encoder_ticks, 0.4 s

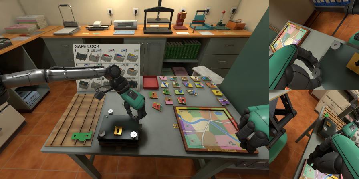R joints -2 63 28 133 112 -98 -50, 295 -262 1002, 0 0 -100, -3 100 0, 0, tips 15 58 119, 22 45 123, 5 40 120, -10 42 57, -21 42 52. L joints 97 39 -104 94 125 -59 -71, 446 49 877, 0 0 -100, 36 93 0, 17, tips 15 -30 124, 24 -61 125, 7 -62 125, -10 -43 56, -22 -42 51. Torso joints 244. Base. Head 6 34. Camera 142 9 1305, 75 9 -66, 11 -99 -1
2022,2761,2365,3556,3318,927,1482,0,15,58,119,22,45,123,5,40,120,-10,42,57,-21,42,52,3150,2491,863,3112,3466,1377,1242,17,15,-30,124,24,-61,125,7,-62,125,-10,-43,56,-22,-42,51,244,0,0,2048,2119,2433

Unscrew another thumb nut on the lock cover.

2023,2762,2364,3555,3318,928,1482,0,17,65,115,21,40,121,5,41,120,-10,42,57,-22,41,52,3257,2568,733,3287,3265,1645,1740,2,16,-40,122,23,-57,124,6,-57,123,-10,-43,56,-21,-41,52,244,0,0,2048,2119,2433
